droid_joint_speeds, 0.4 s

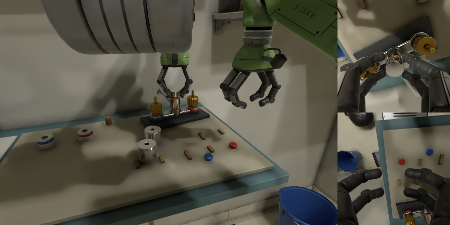R joints -15 -44 85 75 111 158 36, 383 -120 138, 0 0 -100, 0 100 0, 35, tips 19 -26 131, 18 25 131, -18 24 130, -18 -25 131. L joints -20 28 46 26 44 -125 -43, 606 10 117, 0 0 -100, 29 96 0, 29, tips 19 23 146, 18 -23 146, -18 -22 147, -18 23 147. Torso joints 784. Base. Camera -35 187 336, 89 -21 -41, -24 -97 -3

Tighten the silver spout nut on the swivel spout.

[0.00, 0.00, 0.00, 0.00, 0.00, 0.00, 0.00, 0.72, 0.000, 0.000, 0.000, 0.000, 0.000, 0.000, 0.000, 0.000, 0.000, 0.000, 0.000, 0.000, 0.00, -0.02, 0.21, -0.30, -0.11, 0.18, 1.98, 0.77, 0.000, 0.000, 0.000, 0.000, 0.000, 0.000, 0.000, 0.000, 0.000, 0.000, 0.000, 0.000, 0.000, 0.000, 0.000, 0.000]
